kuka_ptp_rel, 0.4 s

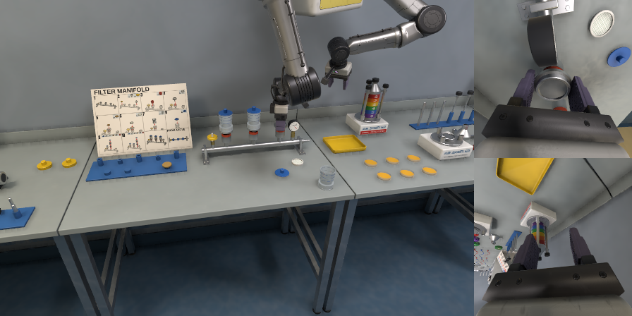R joints -57 23 -38 135 -42 -92 123, -9 -209 287, 9 -41 -91, 98 21 0, 53. L joints -29 3 -40 101 -16 -77 77, 109 23 133, 0 0 -100, -59 81 0, 57. Torso joints 691. Base. Camera -655 1032 732, 61 -59 -52, -70 -71 -1

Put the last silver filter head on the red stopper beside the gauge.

R: PTP_REL {A1 0.05, A2 -0.04, A3 -0.01, A4 -0.01, A5 0.00, A6 -0.02, A7 -0.04}
L: PTP_REL {A1 0.43, A2 0.52, A3 -0.41, A4 0.00, A5 0.46, A6 0.00, A7 -1.32}
L: GRIP(46.9)
